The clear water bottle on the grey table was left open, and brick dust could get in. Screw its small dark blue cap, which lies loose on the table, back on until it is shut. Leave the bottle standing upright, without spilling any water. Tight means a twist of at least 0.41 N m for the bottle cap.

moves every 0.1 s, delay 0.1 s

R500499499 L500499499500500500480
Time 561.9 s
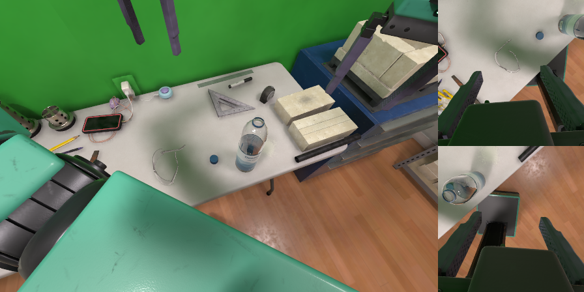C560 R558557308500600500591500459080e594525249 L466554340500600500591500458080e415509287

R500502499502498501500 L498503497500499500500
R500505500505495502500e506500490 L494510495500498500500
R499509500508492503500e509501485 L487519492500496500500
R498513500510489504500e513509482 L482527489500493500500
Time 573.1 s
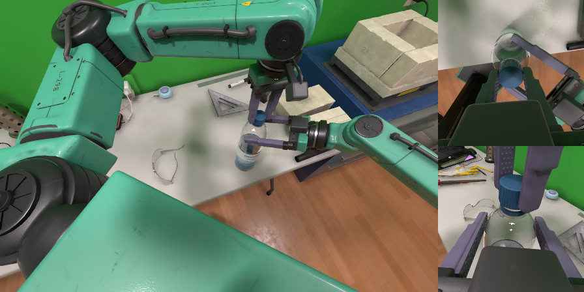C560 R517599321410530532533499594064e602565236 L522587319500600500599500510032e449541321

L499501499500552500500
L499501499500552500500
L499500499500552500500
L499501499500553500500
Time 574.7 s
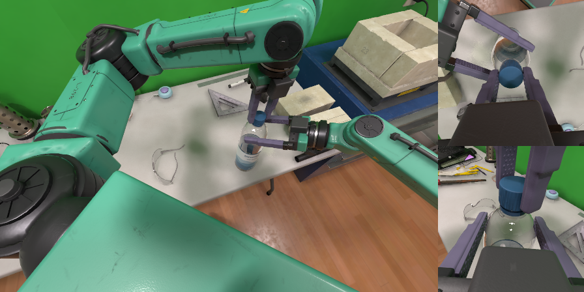C560 R517599321410530532533499594064e602565236 L522587320500600500400500499032e451550321

L499501499499552500500
L499500498500552500500
L499501498500552500500
L500501498499552500500
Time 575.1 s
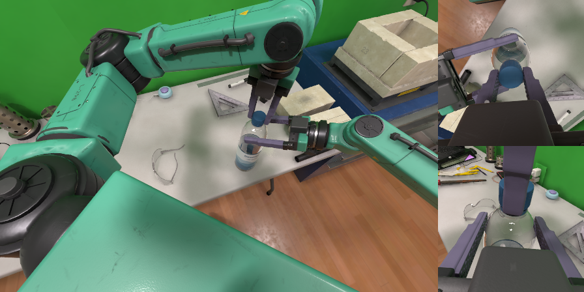C560 R517599321410530532533499594064e602565236 L522587320500600501422500563032e451551321

L500500499499552500500
L499500499499552500500
L499501498500552500500
L499501498500542500514
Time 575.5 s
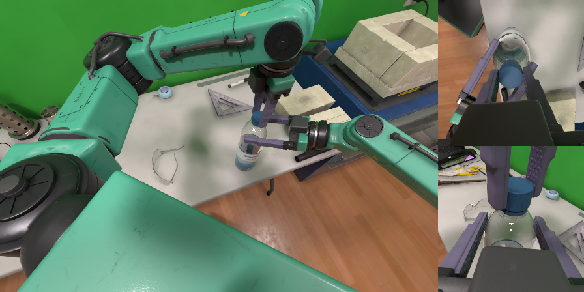C560 R517599321410530532533499594064e602565236 L522587320500600500497500600032e452553321

L499501498500522500511
L499500499
hold
L499497500500490500500
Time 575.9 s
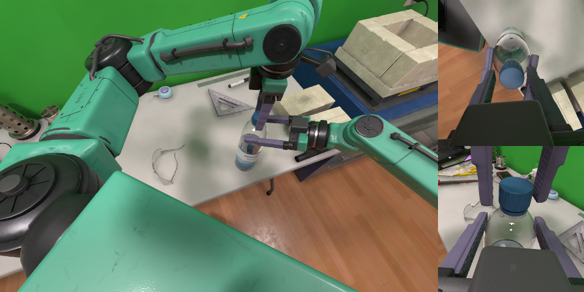C560 R517599321410530532533500594064e602565236 L522588319500600500506500600043e452553321

L499496499500472500500
L499497499500458500500
L499498499500453500500
L499499499500453500500
